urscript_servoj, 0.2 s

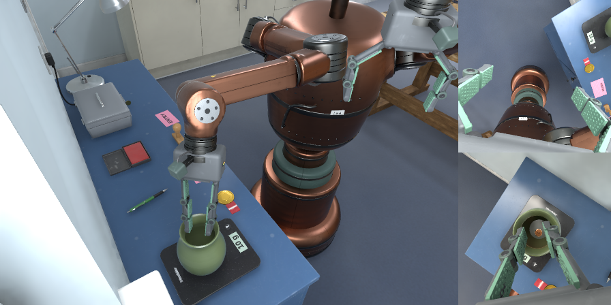R joints 126 -12 120 92 93 78 121, 769 -246 186, 34 2 -94, 7 -100 0, 33. L joints 131 52 -87 68 -57 108 -133, 561 89 418, 0 0 -100, 0 -100 0, 138. Torso joints 280. Camera 1134 -84 765, -71 -18 -68, -24 97 0
servoj([2.1926, -0.2078, 2.0947, 1.6139, 1.6268, 1.3547, 2.1170]) # right
rq_move(194) # right
servoj([2.2919, 0.9067, -1.5137, 1.1895, -1.0007, 1.8895, -2.3129]) # left
rq_move(0) # left
set_torso([0.280])

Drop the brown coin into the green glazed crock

servoj([2.2050, -0.2006, 2.0842, 1.6066, 1.6115, 1.3705, 2.1245]) # right
